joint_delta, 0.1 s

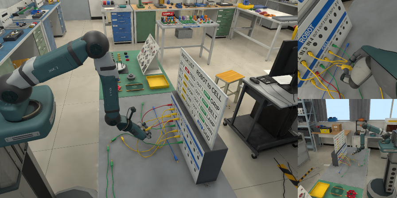R joints 4 60 122 -47 105, 583 -8 141, 72 53 -45, 23 -79 -57, 1, tips 18 34 107, 19 56 108, 7 44 63. Torso joints 822. Base. Camera 333 -722 889, 27 77 -58, 95 -32 1

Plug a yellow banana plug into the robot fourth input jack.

R513462421661598499t501511494i502490494m500500500 B500500500
